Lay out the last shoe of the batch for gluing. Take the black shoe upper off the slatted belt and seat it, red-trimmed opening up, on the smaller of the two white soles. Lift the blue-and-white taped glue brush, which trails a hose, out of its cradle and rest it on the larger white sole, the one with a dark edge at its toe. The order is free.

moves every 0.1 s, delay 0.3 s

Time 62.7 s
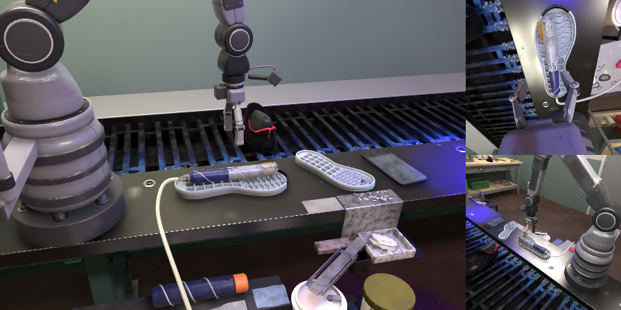C529 R497594439500600500542500409065

R509496532500472500500
R508497532500472500507
R508497531500472500500
R508497530500472500507
R507497528500472500500
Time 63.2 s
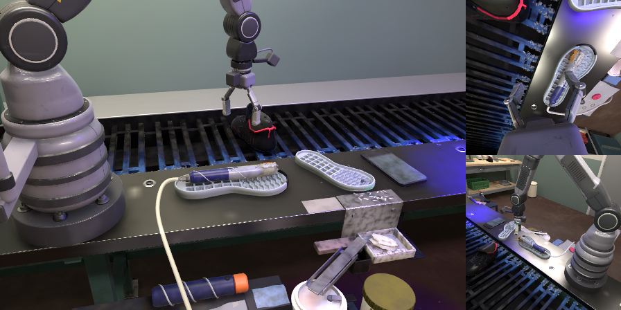C529 R501592455500600500582500443077

R507498526500472500506
R506499523500473500500
R506500522500473500506
R507500525500474499500
R508501529500476499500
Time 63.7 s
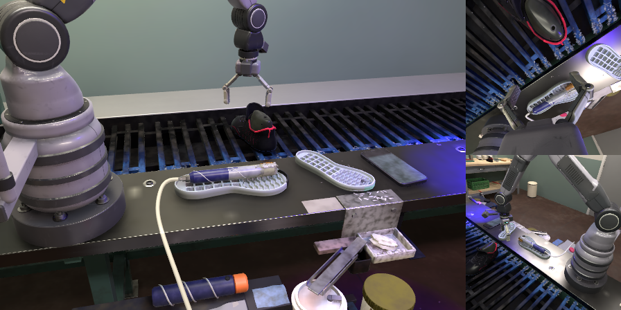C529 R505591470500600500600500493088

R509504537500480500500
R511508542500484500500
R510509537501487500500
R507509527501490500500
R504506516500494500500
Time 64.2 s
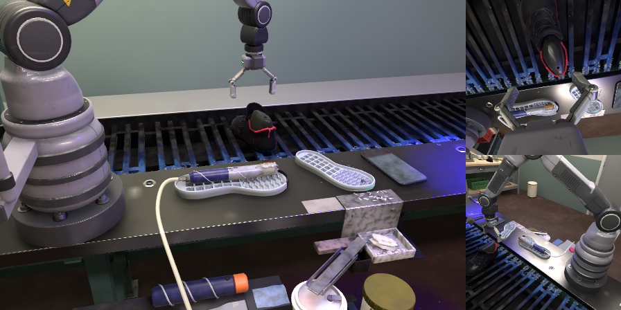C529 R509593489500600499594500534092

hold
hold
hold
hold
R501509498500501500500
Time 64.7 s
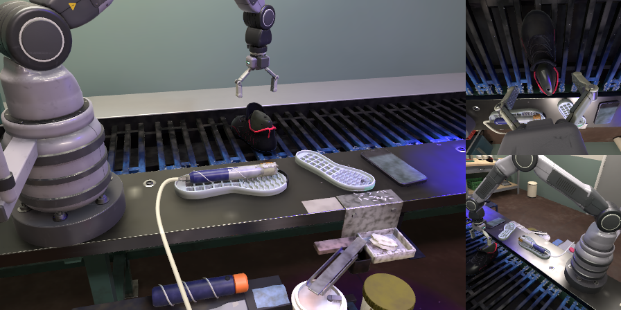C529 R511595496500600500590500544092

R502520496
R503531496500502500500
R502537496
R501537497
R501530500
R501524500
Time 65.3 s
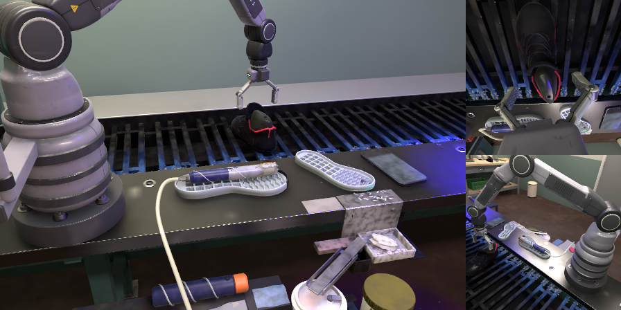C529 R512608494500600499591500541092

R500516500
R500509500
hold
R500500500
R500499500500500500460
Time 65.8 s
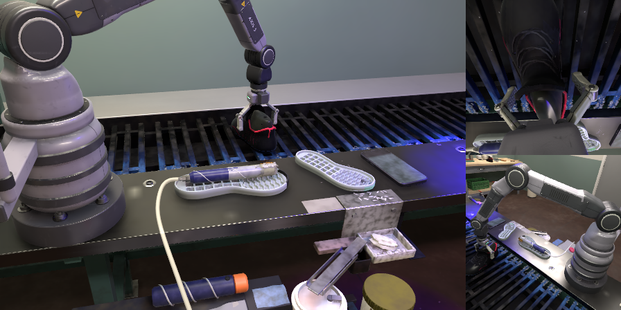C529 R512619494500600500591500541092

R500499500500500500460
R500500500500500500460
R500500500500500500460
R500500500500500500460
R500500500500500500460
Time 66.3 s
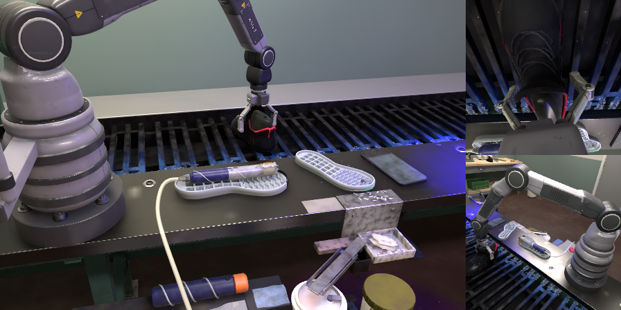C529 R512619494500600500591500541080

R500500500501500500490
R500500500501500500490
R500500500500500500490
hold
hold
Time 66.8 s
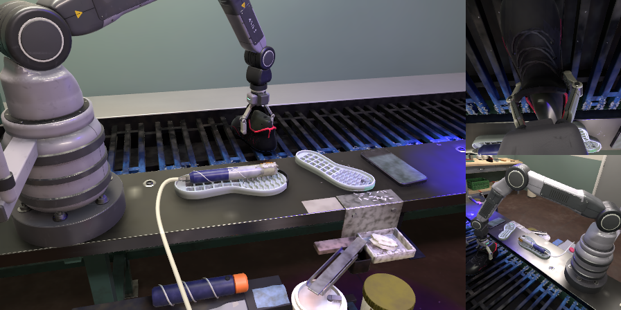C529 R512619494500600500591500541068

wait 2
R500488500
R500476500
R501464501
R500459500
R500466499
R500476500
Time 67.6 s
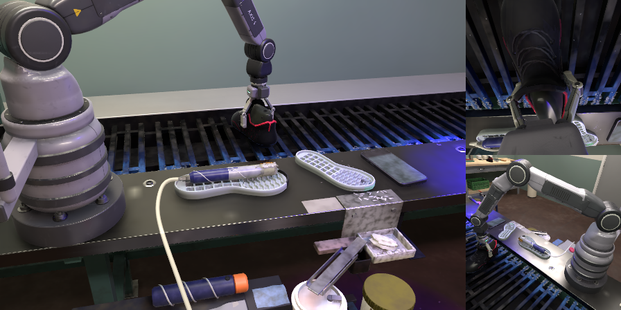C529 R512610494500600500591500542069

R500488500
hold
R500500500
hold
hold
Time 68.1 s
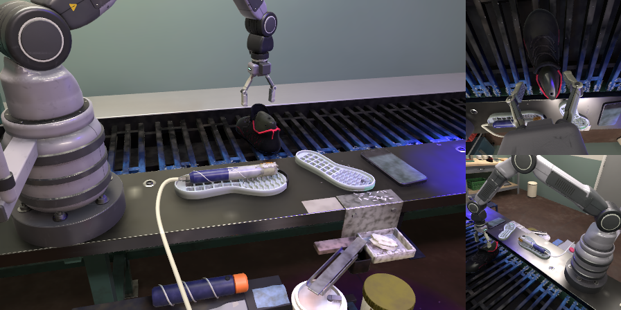C529 R512599494500600500591500541069

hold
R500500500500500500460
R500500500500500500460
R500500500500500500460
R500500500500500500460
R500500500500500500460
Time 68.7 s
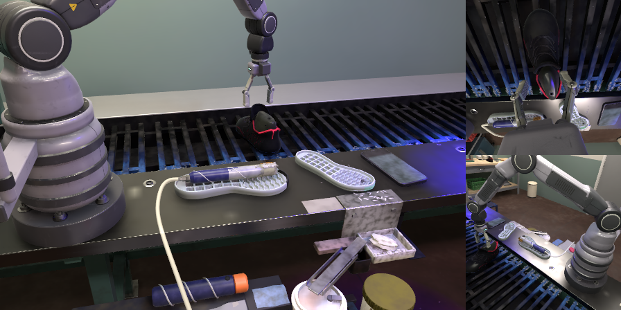C529 R512599494500600500591500541050

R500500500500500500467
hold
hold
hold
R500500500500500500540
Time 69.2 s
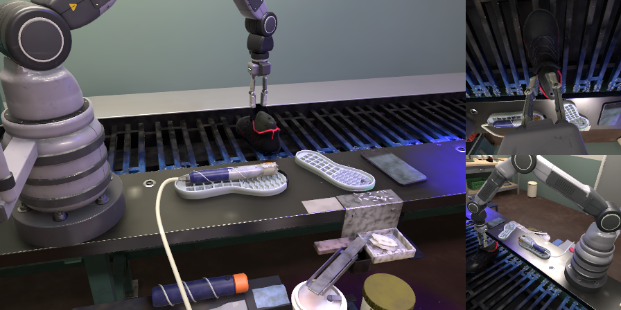C529 R512599494500600500591500542006

R500500500500500500540
R500500500500500500540
R500500500500500500540
R500500500500500500540
R500500500500500500540
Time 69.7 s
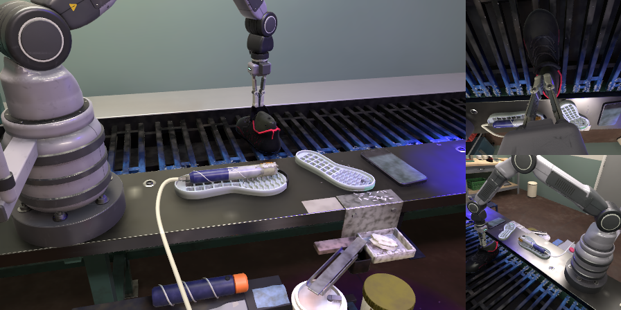C529 R512599494500600500591500541009

R500500500500500500540
R500500500500500500540
R500500500500500500540
R500500500500500500534
hold
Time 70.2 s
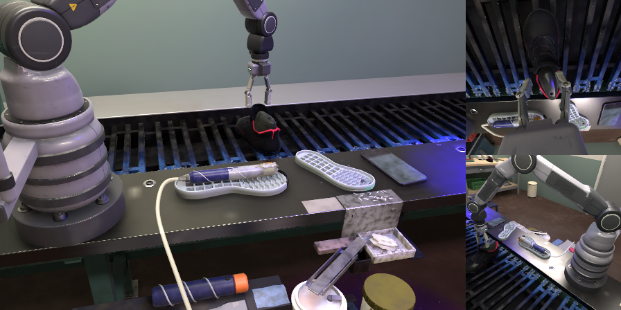C529 R512599494500600500591500541053

hold
hold
hold
R500501500500501500500
R504511497500502500500
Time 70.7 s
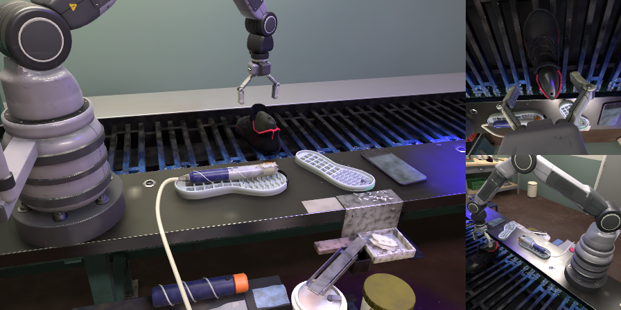C529 R512599494500600500591500542092

R509523495500504500500
R508533496
R504539498
R502535499
R501524499
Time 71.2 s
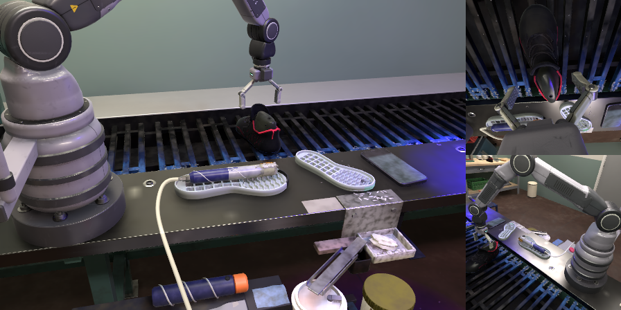C529 R515605493500600500593500538092

R500513500
hold
hold
R500499500500500500460
R500499500500500500460
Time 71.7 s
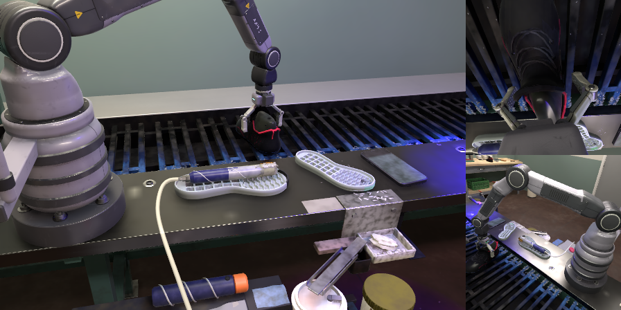C529 R515619492500600500593500538092

R500500500500500500460
R500500500500500500460
R500500500500500500460
R500500500500500500460
R500500500500500499490
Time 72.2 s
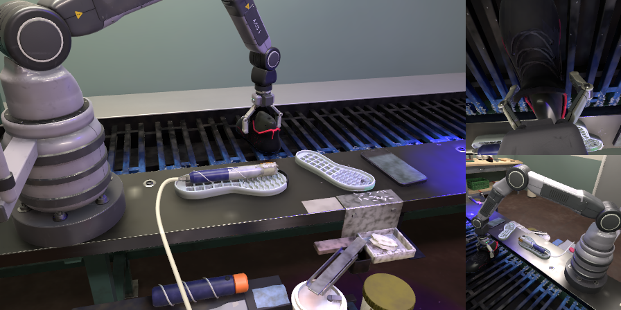C529 R515619492500600500593500538073

R500500500500500499490
R500500500500500500490
hold
hold
hold
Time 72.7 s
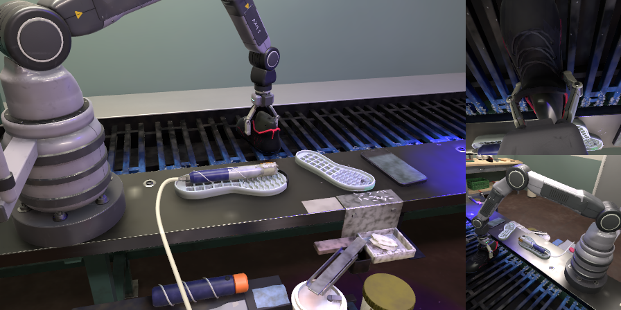C529 R515619492500600500593500538068

hold
R500489500
R500476500
R501464501
R500458500
R500463500
R500474500
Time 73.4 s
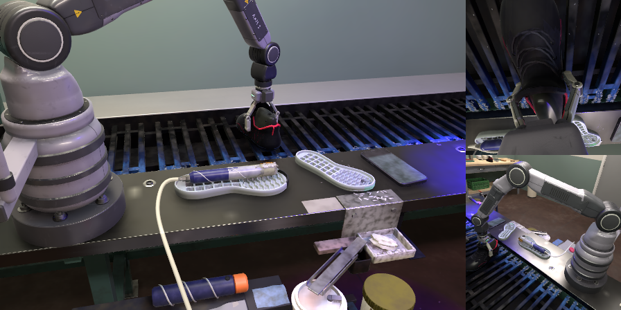C529 R515612492500600500593500538068

R500487500
hold
hold
hold
R503498496500507500500
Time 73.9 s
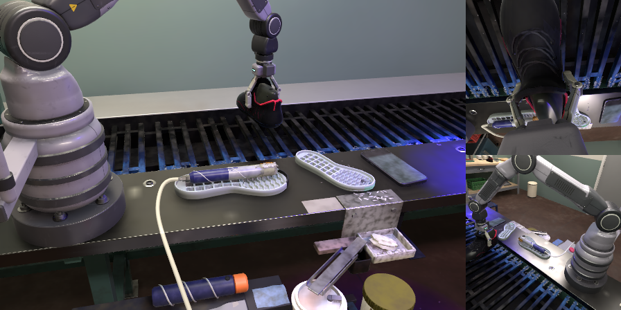C529 R515599492500600500593500538068

R507498492500514500500
R509498489501519500500
R510499486501524500500
R511498485500525500500
R511498485500526500500
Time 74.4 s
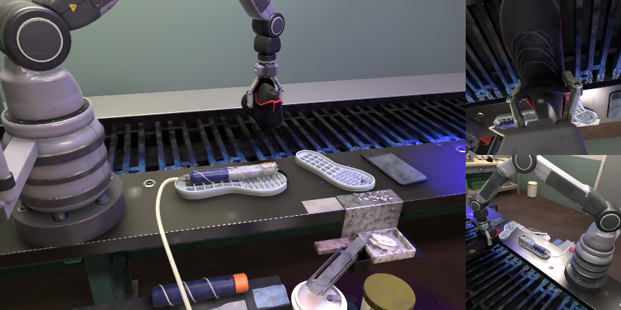C529 R517599489500600500598500520068

R511498486500525500500
R511499484500525500500
R511499485500525500500
R511498485501526500500
R511498485501526500500
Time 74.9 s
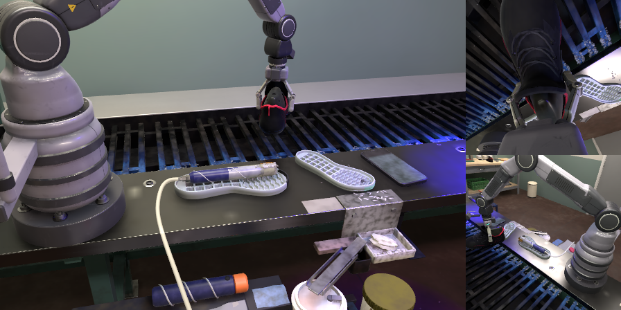C529 R524598481500600500596500472068

R512498485500525500500
R511498485500525500500
R511498485500525500500
R511498485500525500500
R512499485501526500500
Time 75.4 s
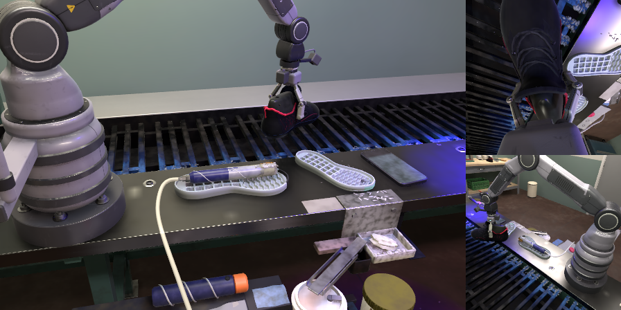C529 R530598473500600500571500430068

R511499485501526500500
R511498485500525500500
R511498485500525500500
R511499485500525500500
R510499487500525500500
